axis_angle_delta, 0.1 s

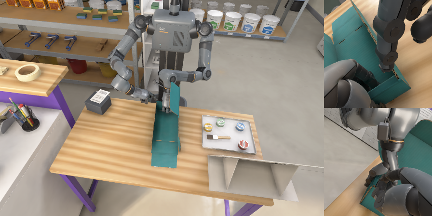R 560 -108 893, -15 14 -98, -6 99 15, 0, tips 35 78 94, 30 115 119, 6 40 65, -13 38 59. L 529 15 826, -31 -4 -95, -94 -14 32, 6, tips 17 -39 122, 25 -60 123, 6 -62 124, -14 -63 120. Base. Camera 1391 75 1752, -68 -6 -73, -13 99 3

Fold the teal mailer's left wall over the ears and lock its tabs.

right position: -0.7 1.3 -0.2; rotation: 0.91 -0.42 0.00 2.2; thumb: 0.0 0.0 0.0; index: 0.0 -0.4 0.2; middle: 0.0 0.0 0.0; ring: 0.0 0.0 0.0
left position: -0.1 -0.1 -0.3; rotation: -0.18 0.96 0.23 0.5; gripper: 0.0; thumb: 0.3 -1.5 -0.6; index: -0.1 0.5 -0.2; middle: 0.0 0.4 -0.1; ring: 0.0 0.3 -0.1
base: 0.0 0.0 0.0
